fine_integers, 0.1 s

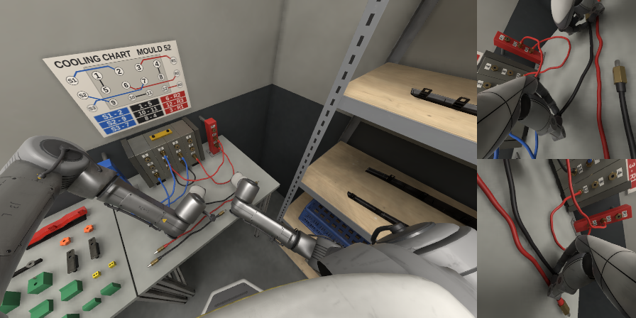R 574 -201 7, 21 -45 -87, 92 39 2, 0, tips 18 39 122, 19 60 123, 6 47 78, -11 44 69. L 537 51 36, 18 36 -92, -89 46 0, 0, tips 18 -38 122, 19 -60 124, 7 -49 69, -11 -46 61. Base. Camera 131 -26 715, 65 -22 -73, -32 -95 0
57381,-20063,717,14773,22271,-3639,0,1771,3880,12234,1909,6030,12345,645,4664,7773,-1061,4364,6949,53721,5108,3571,-14384,23724,3059,0,1765,-3830,12222,1901,-6035,12386,710,-4854,6874,-1149,-4565,6105,0,0,0

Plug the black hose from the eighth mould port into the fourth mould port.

57408,-20058,633,14777,22256,-3624,52,1861,5022,11850,2046,5069,11895,645,4663,7442,-1061,4363,6662,53729,5111,3578,-14381,23727,3057,0,1764,-4425,12016,2015,-5578,12133,707,-4778,6849,-1150,-4568,6097,-7,11,-3
